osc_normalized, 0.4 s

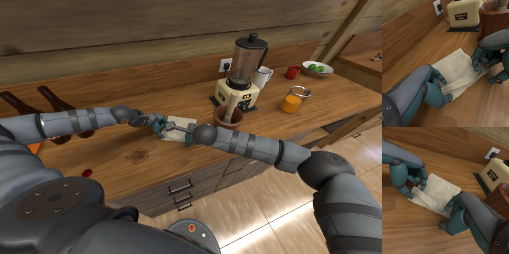R 406 189 17, -13 26 -96, 94 33 -4, 17, tips 15 27 124, 15 74 124, 7 44 75, -10 41 65, -22 40 59. L 402 302 18, 0 -29 -96, -99 -10 4, 16, tips 15 -26 124, 15 -70 125, 6 -44 74, -10 -40 65, -21 -39 59. Camera 125 36 489, 59 28 -76, 43 -90 0

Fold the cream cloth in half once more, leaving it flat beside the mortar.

[-0.013, -0.004, 0.003, 0.000, 0.000, 0.000, 0.70, 0.000, 0.000, 0.000, -0.002, -0.039, 0.013, 0.000, 0.000, 0.000, 0.000, 0.000, 0.000, 0.006, -0.001, 0.003, -0.017, 0.003, -0.003, 0.000, 0.000, 0.000, 1.00, 0.005, -0.088, -0.017, 0.006, 0.053, -0.015, 0.000, 0.002, -0.015, 0.000, -0.003, -0.014, 0.004, -0.008, -0.021]
